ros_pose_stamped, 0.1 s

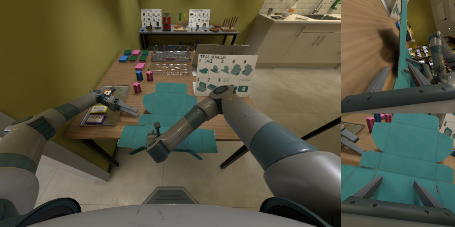R 491 46 800, 73 -1 -68, -1 -100 0, 112. L 611 226 834, -23 -92 -33, -35 -24 91, 71. Base. Head 0 50. Camera 133 2 1400, 64 0 -77, 0 -100 0
right_pose: {position: {x: 0.4912, y: 0.0463, z: 0.7999}, orientation: {x: 0.916, y: -0.004, z: 0.400, w: 0.002}}
right_gripper: {position: 0.1119}
left_pose: {position: {x: 0.6110, y: 0.2260, z: 0.8344}, orientation: {x: 0.786, y: -0.215, z: 0.011, w: 0.579}}
left_gripper: {position: 0.0713}
base: {forward: 0.0000, left: 0.0000, turn_left: 0.000}
head: {pan: -0.001, tilt: 0.873}

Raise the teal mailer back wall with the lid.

right_pose: {position: {x: 0.4912, y: 0.0464, z: 0.7990}, orientation: {x: 0.917, y: -0.004, z: 0.399, w: 0.002}}
left_pose: {position: {x: 0.5991, y: 0.2266, z: 0.8398}, orientation: {x: 0.741, y: -0.293, z: 0.020, w: 0.604}}
left_gripper: {position: 0.0778}
